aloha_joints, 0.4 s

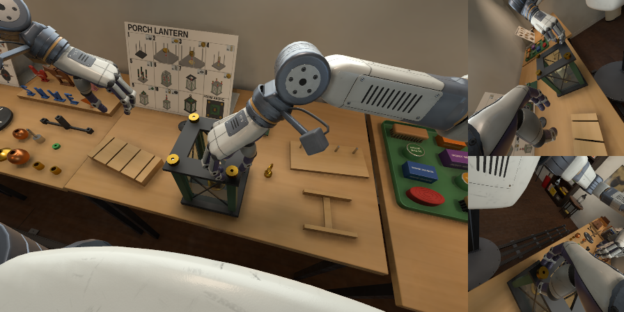R joints 88 21 -82 115 107 -63 -27, 331 74 985, 0 0 -100, -47 88 0, 30, tips 15 24 124, 24 69 125, 6 69 125, -10 40 66, -21 39 60. L joints 82 88 -73 103 124 -80 -60, 425 393 1003, 0 0 -100, -25 97 0, 44, tips 15 -17 124, 24 -77 125, 6 -76 125, -10 -40 66, -21 -39 59. Torso joints 648. Base. Head 14 55. Camera 120 16 1348, 56 14 -82, 24 -97 0
[1.425, 1.528, -1.269, 1.799, 2.157, -1.396, -1.055, 0.46, 0.015, -0.017, 0.124, 0.024, -0.077, 0.125, 0.006, -0.076, 0.125, -0.010, -0.040, 0.066, -0.021, -0.039, 0.059, 1.543, 0.368, -1.440, 2.006, 1.874, -1.108, -0.469, 0.32, 0.015, 0.024, 0.124, 0.024, 0.069, 0.125, 0.006, 0.069, 0.125, -0.010, 0.040, 0.066, -0.021, 0.039, 0.060, 0.648, 0.000, 0.000, 0.000, 0.240, 0.961]

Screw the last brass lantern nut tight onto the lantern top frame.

[1.423, 1.529, -1.271, 1.804, 2.155, -1.391, -1.053, 0.46, 0.015, -0.017, 0.124, 0.024, -0.077, 0.125, 0.006, -0.076, 0.125, -0.010, -0.040, 0.065, -0.021, -0.040, 0.059, 1.468, 0.184, -1.367, 1.754, 2.091, -1.507, -1.141, 0.22, 0.015, 0.029, 0.124, 0.024, 0.065, 0.125, 0.006, 0.065, 0.125, -0.010, 0.041, 0.066, -0.022, 0.040, 0.059, 0.650, 0.000, 0.000, 0.000, 0.240, 0.961]
